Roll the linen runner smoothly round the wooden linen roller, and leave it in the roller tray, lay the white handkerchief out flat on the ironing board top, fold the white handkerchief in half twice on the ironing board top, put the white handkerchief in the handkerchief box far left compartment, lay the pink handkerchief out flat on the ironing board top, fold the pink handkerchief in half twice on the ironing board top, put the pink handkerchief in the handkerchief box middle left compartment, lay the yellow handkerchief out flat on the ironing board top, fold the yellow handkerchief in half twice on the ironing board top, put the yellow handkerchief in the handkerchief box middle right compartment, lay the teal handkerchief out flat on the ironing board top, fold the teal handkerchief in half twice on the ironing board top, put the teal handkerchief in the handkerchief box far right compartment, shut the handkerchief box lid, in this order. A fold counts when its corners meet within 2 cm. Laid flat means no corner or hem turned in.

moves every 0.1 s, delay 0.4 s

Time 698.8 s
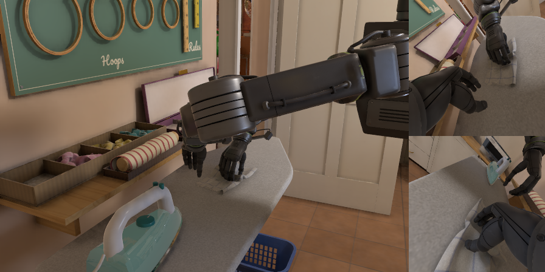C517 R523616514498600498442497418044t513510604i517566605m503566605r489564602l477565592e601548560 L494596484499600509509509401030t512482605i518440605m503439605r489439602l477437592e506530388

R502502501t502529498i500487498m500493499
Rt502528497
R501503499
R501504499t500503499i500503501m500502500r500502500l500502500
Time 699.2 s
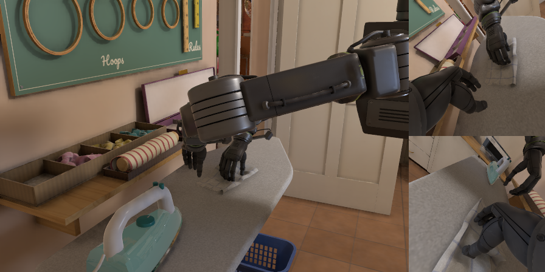C517 R523616514498600498442497418051t512502604i517565605m503566605r489566602l477567592e601548560 L494596484499600509509509401030t512482605i518440605m503439605r489439602l477437592e506530388

R502504500t499487502i500511502m500507501r500507500l500507500
R502504500t499480502i500516501m500510501r500509500l500509500
Rt499479502i500516501m500510501r500508500
Rt499479501i500512500m500507500l500504500
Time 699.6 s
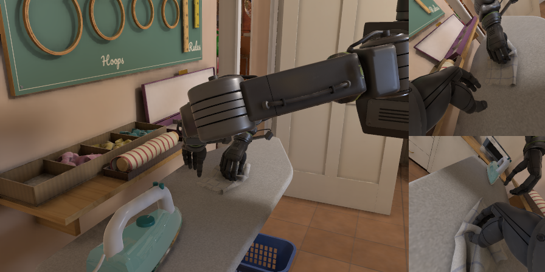C517 R524616515498600497442497418015t514529602i517554603m503560604r489561602l477563592e601548560 L494596484499600508509509401030t512482605i518440605m503439605r489439602l477437592e506530388

Rt499480501i500505500m500503500
R502506502t499480500i500499500
Rt500480500i500499500r500501500l500501500
R503505502t500479499i500501500m500502500r500503500l501501500
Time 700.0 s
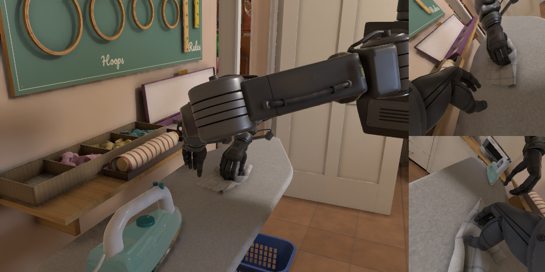C517 R524616514498600497442496418039t513519603i517570605m503570605r489570602l477572592e601548560 L494596483499600509509509401030t512482605i518440605m503439605r489439602l477437592e506530388

R503504503t500480499
R503503503l500502500
R503503502t501486497i500504500m500504500r500504500l500504499
R503502501t501492498 L501500500
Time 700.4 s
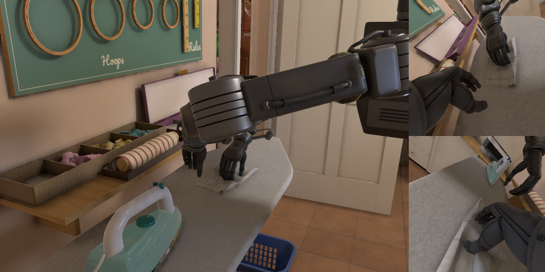C517 R523616514498600498442497418053t512506604i517572605m503572605r489572602l477574592e601548560 L494596483499600509509509401030t512482605i518440605m503439605r489439602l477437592e506530388

R503502501t501492498i500506500m500507500r500505500l500505498
Rt501498499i500504500m500507500
R502502500t500499500i500505500m500509500r500505500l500505498
R502502501m501509500
